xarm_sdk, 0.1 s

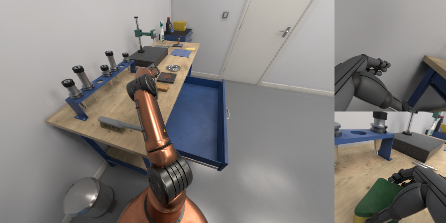R 457 -746 972, 62 14 -77, 31 -95 8, 77, tips 13 -9 104, 17 80 105, 3 82 105, -11 78 102. L 575 109 930, 6 -94 -34, -100 -6 -2, 81, tips 13 10 103, 18 -89 104, 3 -89 105, -11 -90 102. Head -72 46. Camera 6 -77 1421, 22 -66 -72, -95 -31 0
right.set_servo_cartesian([456.5, -746.4, 971.8, 174.4, -39.2, 21.8])
right.set_gripper_position(812)
right.move_thumb(13.3, -8.7, 103.8)
right.move_index(17.4, 79.9, 105.2)
right.move_middle(3.3, 82.0, 105.0)
right.move_ring(-11.0, 77.7, 102.3)
left.set_servo_cartesian([575.4, 109.0, 930.4, -175.8, -70.3, -90.6])
left.set_gripper_position(850)
left.move_thumb(12.6, 10.3, 103.3)
left.move_index(17.8, -89.0, 104.3)
left.move_middle(3.3, -89.5, 105.3)
left.move_ring(-10.6, -90.1, 102.1)
head.move(-71.7, 45.9)

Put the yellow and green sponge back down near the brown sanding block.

right.set_servo_cartesian([462.2, -746.7, 944.4, 174.4, -39.7, 22.3])
right.set_gripper_position(657)
right.move_thumb(12.3, -4.6, 105.0)
right.move_index(17.2, 78.6, 105.5)
right.move_middle(3.3, 81.4, 105.1)
right.move_ring(-10.8, 74.9, 102.5)
left.set_servo_cartesian([575.3, 108.9, 930.5, -175.8, -70.3, -90.6])
head.move(-71.6, 45.8)
